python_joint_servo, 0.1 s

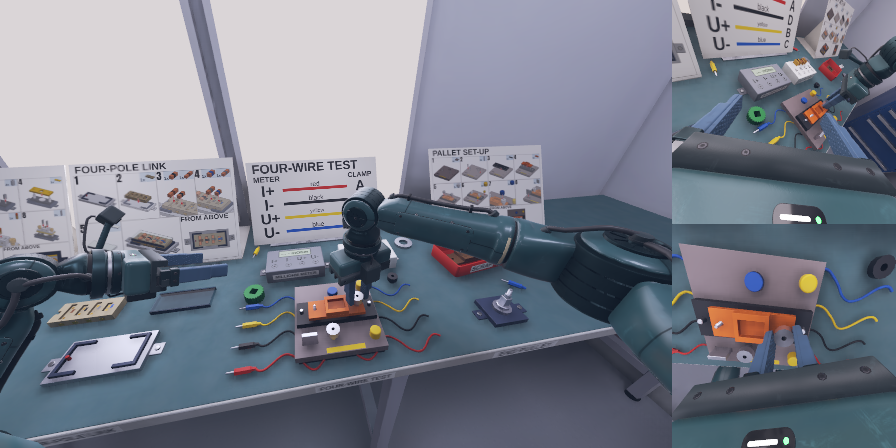R joints 89 8 -90 79 89 -89 -146, 476 30 66, 1 1 -100, 61 -79 0, 25. L joints -10 43 34 130 -94 69 -5, 415 311 165, 72 -56 -40, -48 -83 28, 110. Torso joints 246. Base. Camera 118 15 457, 85 14 -51, 17 -99 0
right.servo_j([1.555, 0.133, -1.570, 1.379, 1.553, -1.553, -2.549])
right.gripper.move(0.025)
left.servo_j([-0.172, 0.756, 0.600, 2.269, -1.632, 1.208, -0.083])
left.gripper.move(0.110)
torso.move(0.246)
base.move(0.000, 0.000, 0.000)

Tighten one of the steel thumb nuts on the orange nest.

right.servo_j([1.551, 0.131, -1.571, 1.380, 1.544, -1.554, -2.154])
right.gripper.move(0.000)
left.servo_j([-0.176, 0.751, 0.599, 2.268, -1.635, 1.206, -0.088])
torso.move(0.248)
